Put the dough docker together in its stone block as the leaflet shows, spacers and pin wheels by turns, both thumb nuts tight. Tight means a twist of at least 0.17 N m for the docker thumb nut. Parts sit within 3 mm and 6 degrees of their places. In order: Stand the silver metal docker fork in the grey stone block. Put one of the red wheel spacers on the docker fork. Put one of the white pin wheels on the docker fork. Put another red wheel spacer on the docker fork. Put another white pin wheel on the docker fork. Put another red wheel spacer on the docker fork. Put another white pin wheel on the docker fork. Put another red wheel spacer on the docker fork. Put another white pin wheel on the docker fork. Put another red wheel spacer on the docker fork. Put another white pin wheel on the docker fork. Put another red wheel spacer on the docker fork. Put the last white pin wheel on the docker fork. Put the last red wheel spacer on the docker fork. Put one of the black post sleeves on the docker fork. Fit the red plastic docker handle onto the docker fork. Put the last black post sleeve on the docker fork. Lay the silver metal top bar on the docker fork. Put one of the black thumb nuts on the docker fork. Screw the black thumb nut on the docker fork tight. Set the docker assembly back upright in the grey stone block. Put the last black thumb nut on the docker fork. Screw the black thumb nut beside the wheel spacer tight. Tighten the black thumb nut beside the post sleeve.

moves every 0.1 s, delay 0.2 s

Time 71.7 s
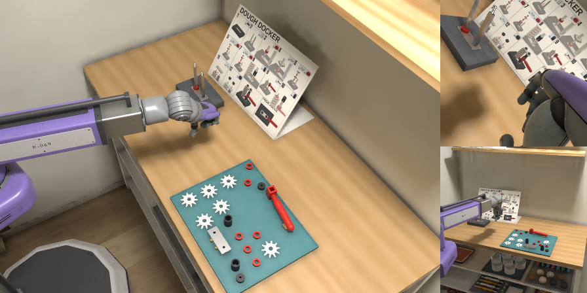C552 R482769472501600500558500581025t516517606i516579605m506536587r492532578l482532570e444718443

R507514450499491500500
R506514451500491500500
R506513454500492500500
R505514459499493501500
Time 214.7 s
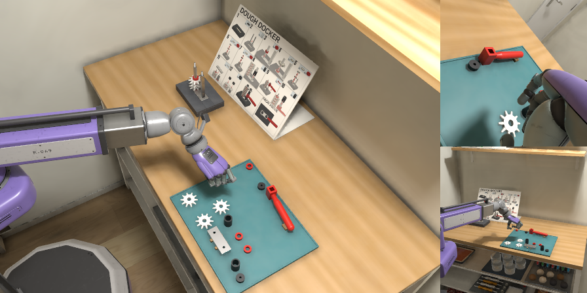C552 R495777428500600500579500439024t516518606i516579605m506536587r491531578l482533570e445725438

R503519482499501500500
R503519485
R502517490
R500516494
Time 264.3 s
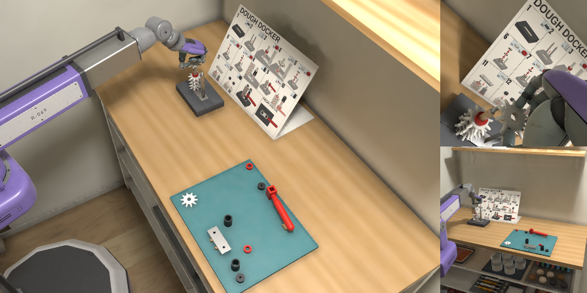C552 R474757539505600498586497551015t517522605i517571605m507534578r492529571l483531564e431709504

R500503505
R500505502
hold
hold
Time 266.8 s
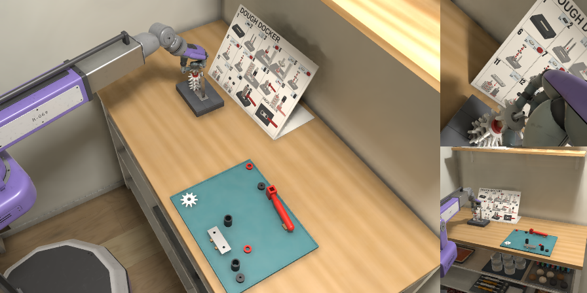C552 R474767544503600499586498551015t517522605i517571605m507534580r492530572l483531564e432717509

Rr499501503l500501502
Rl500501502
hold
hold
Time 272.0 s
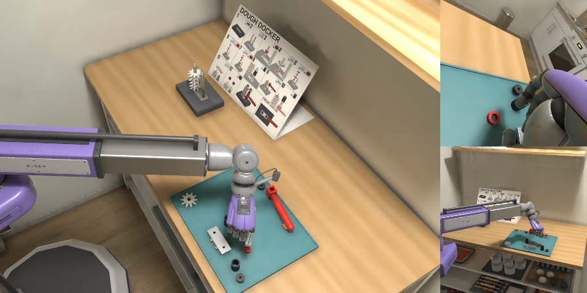C552 R515782386499600501496501400016t517523604i517572606m506536587r491531579l481532570e488729413

R501517495
R499515499
R498513500
R499507500
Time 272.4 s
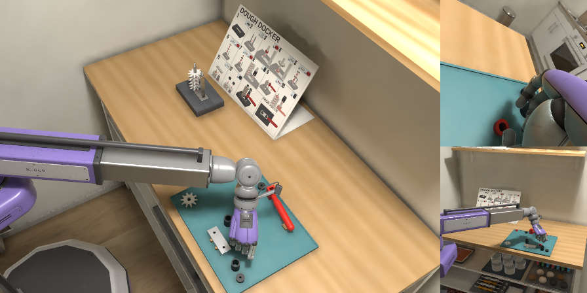C552 R517790381499600500496500400016t517523604i517572606m506536587r491531579l481532570e489736409

hold
hold
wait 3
R499499501
hold
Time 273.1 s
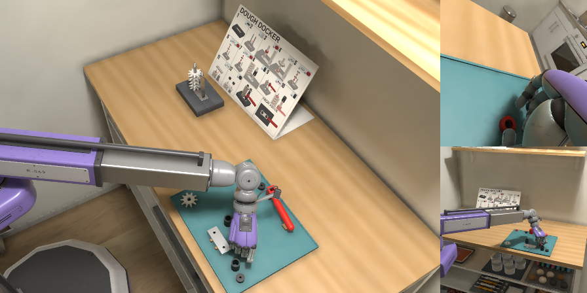C552 R516793381499600500496500400016t517523604i517572606m506536587r491531579l481532570e489739409

hold
hold
R498501501
R496503502
R497506503
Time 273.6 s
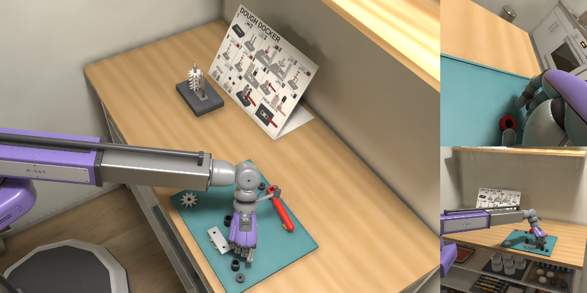C552 R516793381499600500496500400016t517523604i517572606m506536587r491531579l481532570e489739409

R498507502
R499507501
R499506500
R499504500
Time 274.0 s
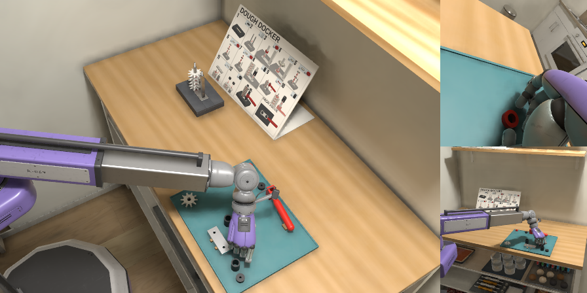C552 R516796382499600500496500400016t517523604i517572606m506536587r491531579l481532570e488741410

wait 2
Rt500503500i500496500
Rt501505500i501495500
hold
Rt500503500i500495500
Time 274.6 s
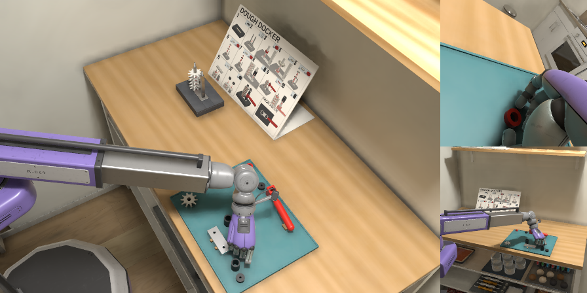C552 R515797382499600500496500400015t517523604i517572605m506536587r491531579l481532570e488743410

Rt500502500i500495500
Rt500502500i500495500
Rt500503499i501495499
Rt500500499i500499500
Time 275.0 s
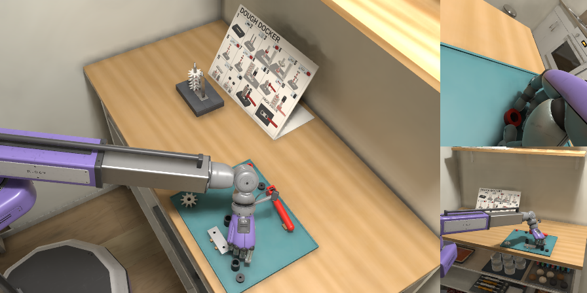C552 R515797382499600500496500400007t517528604i518565605m506536587r491531579l481532570e488743410

Rt500501499i500498499m500499498r500500498l501500499
Rt500502499i500498499m500498496r500499496l502500497
Rt501503499i501496499m500498496l502499496
Rt500503499m500498496r500499496l502499496
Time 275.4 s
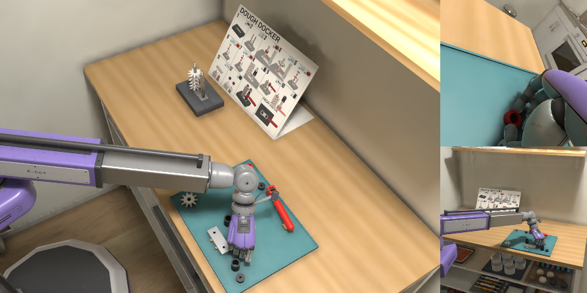C552 R515797382499600500496500400005t517529604i518563605m506536587r491531578l482532570e488743410

Ri501496498m500498496r500499496l501499496
Rm500499496r500499496
Rm500499496r500499496l501500498
Rr500499496l501501498
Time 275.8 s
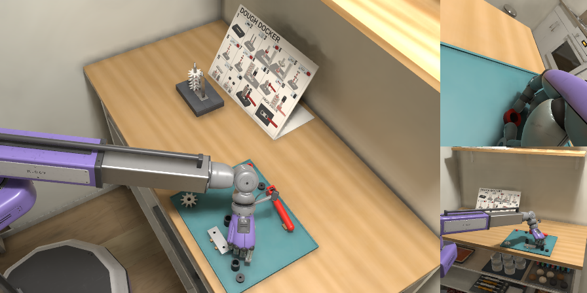C552 R515797382499600500496500400002t518530604i519563605m507533581r491530574l483531565e488743410

Rm500500497
hold
Rr500500497
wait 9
R499500500
hold
hold
R499497500
R499495500
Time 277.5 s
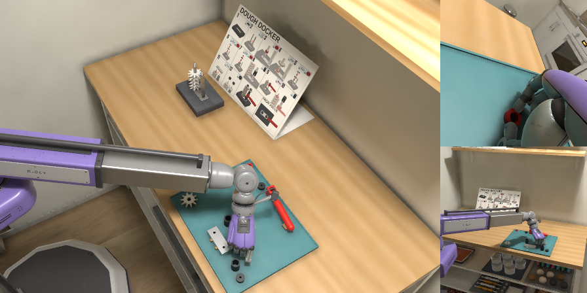C552 R515797382499600500496500400002t518531604i519563604m507533576r492529569l483531561e488743410

R499492500
R499492500
R499491500
R500492500
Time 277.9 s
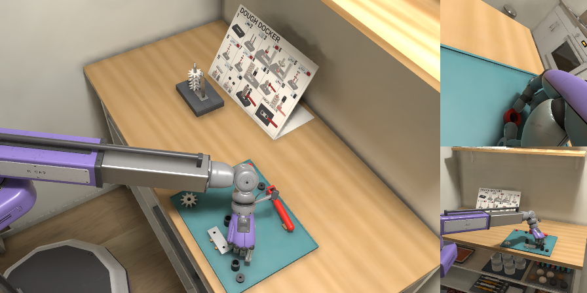C552 R515796382499600500496500400002t518531604i519563604m507533576r492529569l483531561e488742410

R500492500
R500492500
hold
hold
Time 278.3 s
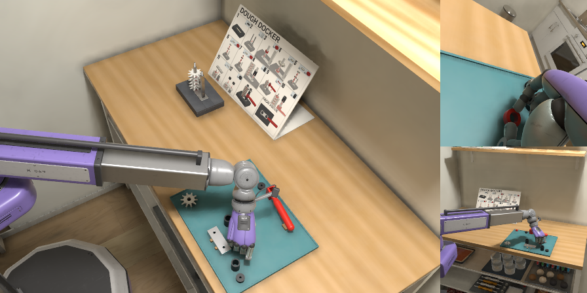C552 R515793382499600500496500400002t518531604i519563604m507533576r492529569l483531561e488739410

hold
R498493503500498500500
R497487506500494500500
R496483511500491500500
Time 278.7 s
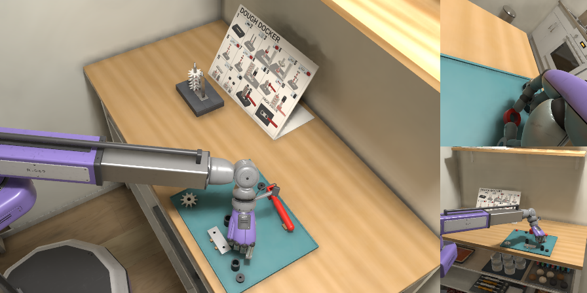C552 R515792382499600500496500400002t518531604i519563604m507533576r492529569l483531561e488738410

R495483515500489500500
R493485523501486500500
R490488530501485500500
R488490536501484500500
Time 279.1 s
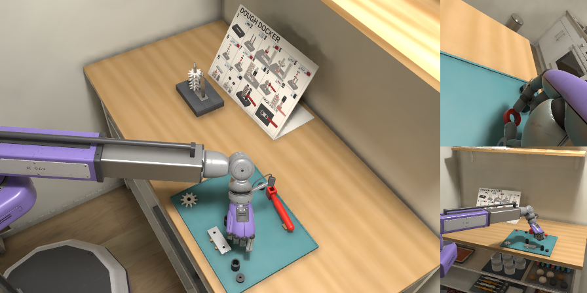C552 R514786386499600500507500400002t518531604i519563604m507533576r492529569l483531561e484733413

R488490540501483500500
R488491540501483501500
R488492540501483501500
R487491540501482500500
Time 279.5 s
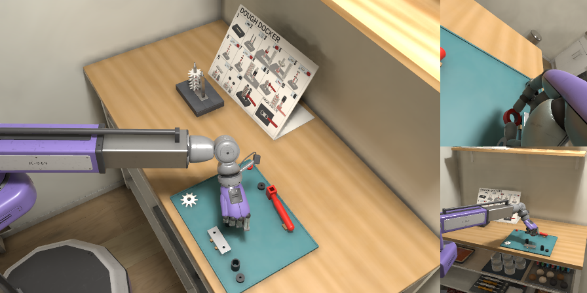C552 R510782399499600501529501404002t518531604i519563604m507533576r492529569l483531561e474729423

R487490539501482500500
R488490539501483500500
R488491541501483501500
R487491541501483501500
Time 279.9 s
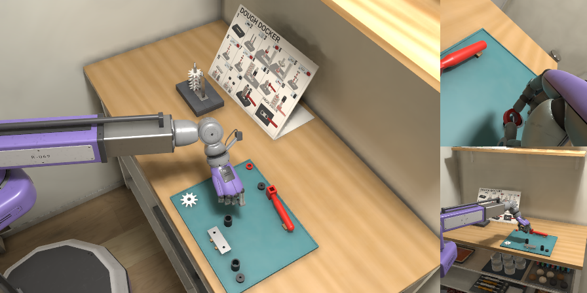C552 R505778416498600501552502415002t518531604i519563604m507533576r492529569l483531561e463726433

R486492540501483501500
R486492540501483500500
R487492539501483500500
R488492539501482500500
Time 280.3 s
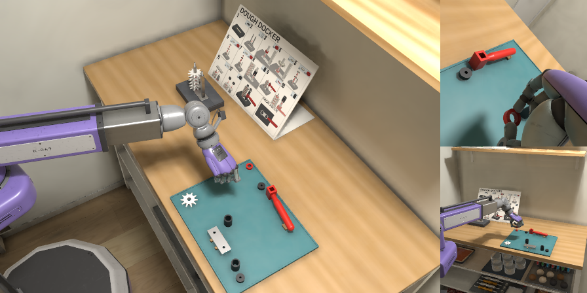C552 R499775432496600501571503430002t518531604i519563604m507533576r492529569l483531561e454723443

R488492540501482501500
R488492540502483501500
R489492539502483501500
R489491540501482500500
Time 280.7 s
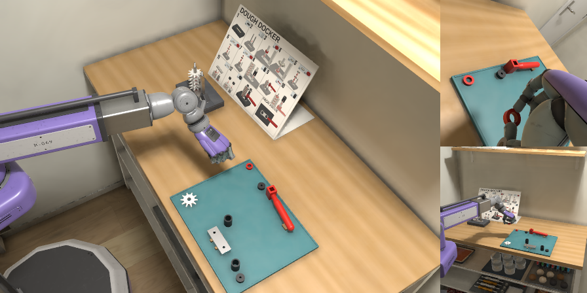C552 R494772449496600500586504449002t518531604i519563604m507533576r492529569l483531561e446720451

R489491539501483500500
R489491539501483501500
R489491539501483501500
R489491539501483501500
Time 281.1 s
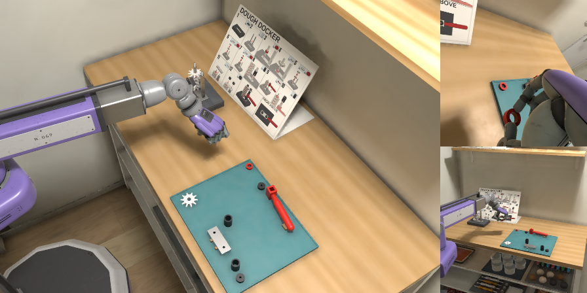C552 R489769465495600500596505472002t518531604i519563604m507533576r492529569l483531561e441717459

R489490540502483501500
R488490540502482501500
R488490538501482500500
R487491538501482500500
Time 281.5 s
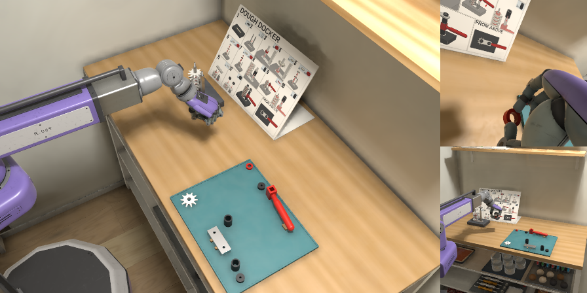C552 R485765481494600499600506495002t518531604i519563604m507533576r492529569l483531561e437714467

R487491539501483501500
R487491540502483501500
R487491541502483501500
R489491538501483501500
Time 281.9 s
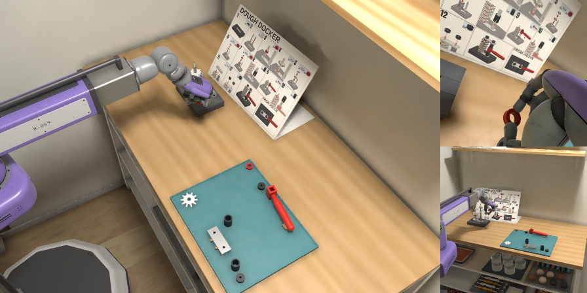C552 R479762497494600498598507520002t518531604i519563604m507533576r492529569l483531561e434711475

R490492537501483501500
R493494534501487501500
R496496532501491500500
R499497530
